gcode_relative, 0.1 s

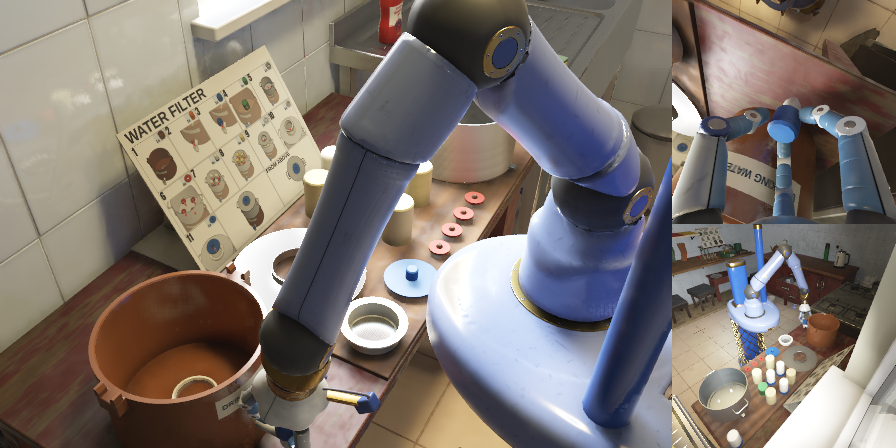R 252 350 82, 28 -13 -95, -5 99 -15, 39, tips 0 -27 147, 25 14 146, -24 14 147. Base. Camera -144 671 805, 54 -57 -62, -73 -68 -1

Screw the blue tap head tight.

G91 G1 X0.0 Y0.0 Z0.0 A0.0 B0.0 C0.7 S39.9
